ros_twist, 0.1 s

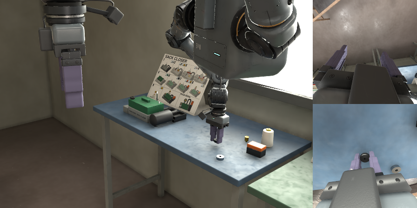R -135 -325 852, -1 0 -100, -37 93 0, 26. L 541 374 1353, 0 0 -100, 0 -100 0, 94. Base. Camera 587 1011 1550, -29 -90 -33, -95 31 1

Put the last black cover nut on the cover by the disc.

right_twist: {linear: {x: -0.001, y: 0.003, z: 0.115}, angular: {x: 0.00, y: 0.00, z: 0.00}}
right_gripper: {position: 0.001}
left_twist: {linear: {x: 0.000, y: 0.000, z: 0.000}, angular: {x: 0.00, y: 0.00, z: 0.00}}
left_gripper: {position: 0.094}
cmd_vel: {linear: {x: 0.000, y: 0.000}, angular: {z: 0.00}}
